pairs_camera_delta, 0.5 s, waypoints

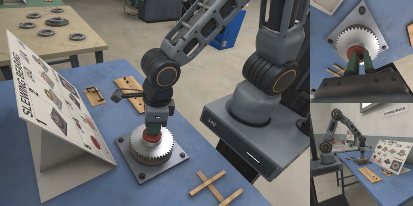R -6 68 531, -9 77 64, -9 -64 76, 16. Base. Camera 482, 8 -77 -63

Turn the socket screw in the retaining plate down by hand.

position x=+1 y=+0 z=+0 rotation rx=+3.0 ry=-27.7 rz=-22.8 | base forward=+0 left=+0 turn_left=+0.0
